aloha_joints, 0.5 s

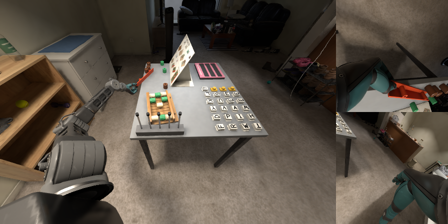R joints 22 114 -15 133 88 -52 43, 433 -365 162, 0 0 -100, 100 0 0, 96, tips 15 -12 123, 21 106 124, 4 106 125, -13 107 122. L joints 139 129 -122 73 89 -43 143, 323 887 3, 92 40 0, 0 0 100, 0, tips 15 -40 124, 17 -53 125, 6 -44 67, -10 -41 59. Torso joints 225. Base. Head 63 49. Camera 195 70 557, 30 59 -75, 89 -45 0
[2.423, 2.243, -2.129, 1.269, 1.547, -0.757, 2.504, 0.00, 0.015, -0.040, 0.124, 0.017, -0.053, 0.125, 0.006, -0.044, 0.067, -0.010, -0.041, 0.059, 0.387, 1.994, -0.254, 2.313, 1.540, -0.909, 0.753, 1.00, 0.015, -0.012, 0.123, 0.021, 0.106, 0.124, 0.004, 0.106, 0.125, -0.013, 0.107, 0.122, 0.225, 0.000, 0.000, 0.000, 1.100, 0.850]

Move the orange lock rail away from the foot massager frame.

[2.372, 2.234, -2.076, 1.329, 1.522, -0.779, 2.575, 0.00, 0.020, -0.075, 0.104, 0.023, -0.021, 0.104, 0.006, -0.044, 0.064, -0.010, -0.042, 0.056, 0.386, 1.993, -0.254, 2.313, 1.540, -0.909, 0.753, 1.00, 0.015, -0.012, 0.123, 0.021, 0.106, 0.124, 0.004, 0.106, 0.125, -0.013, 0.107, 0.122, 0.225, 0.000, 0.000, 0.000, 1.098, 0.851]
